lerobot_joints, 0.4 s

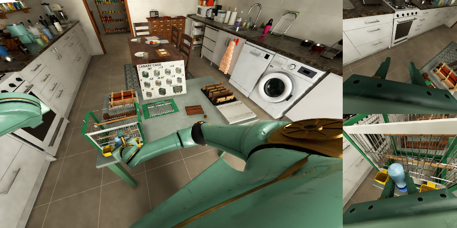R joints 45 13 -85 87 7 -72 -80, 506 31 133, 81 22 -55, 26 -97 1, 27. L joints 84 37 -86 97 62 -108 -55, 623 257 374, 71 41 -57, 50 -86 1, 50. Torso joints 439. Base. Head -33 47. Camera 103 -43 696, 57 -36 -74, -54 -84 0
{"right_j1.pos": 45.0, "right_j2.pos": 12.7, "right_j3.pos": -85.2, "right_j4.pos": 86.9, "right_j5.pos": 6.7, "right_j6.pos": -71.8, "right_j7.pos": -79.9, "right_grip.pos": 25, "left_j1.pos": 84.3, "left_j2.pos": 36.9, "left_j3.pos": -86.4, "left_j4.pos": 96.6, "left_j5.pos": 62.0, "left_j6.pos": -108.0, "left_j7.pos": -54.5, "left_grip.pos": 45, "t1.pos": 439.4, "forward.pos": 0.0, "left.pos": 0.0, "turn_left.pos": 0.0, "pan.pos": -32.5, "tilt.pos": 47.4}

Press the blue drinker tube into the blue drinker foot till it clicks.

{"right_j1.pos": 44.9, "right_j2.pos": 12.6, "right_j3.pos": -85.3, "right_j4.pos": 86.5, "right_j5.pos": 6.4, "right_j6.pos": -71.5, "right_j7.pos": -79.7, "right_grip.pos": 16, "left_j1.pos": 84.3, "left_j2.pos": 36.9, "left_j3.pos": -86.4, "left_j4.pos": 96.6, "left_j5.pos": 62.0, "left_j6.pos": -108.0, "left_j7.pos": -54.5, "left_grip.pos": 45, "t1.pos": 439.4, "forward.pos": -0.3, "left.pos": -0.1, "turn_left.pos": 0.0, "pan.pos": -32.5, "tilt.pos": 47.4}
